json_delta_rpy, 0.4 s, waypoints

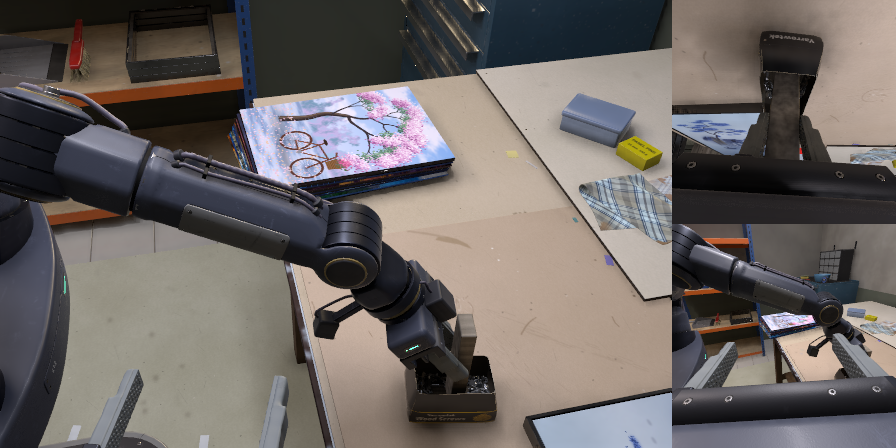R 367 -307 291, 31 95 -7, 95 -31 6, 110. L 645 -174 91, 56 -12 -82, 20 98 0, 34. Camera 402 -640 753, 16 73 -67, 98 -21 0

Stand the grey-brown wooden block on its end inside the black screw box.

{"right": {"position": {"x": -0.2, "y": -0.1, "z": -0.1}}, "left": {"position": {"x": -10.2, "y": 1.8, "z": -5.9}, "rotation": {"roll": -0.1, "pitch": 0.2, "yaw": 0.5}, "grip": 0.00}}
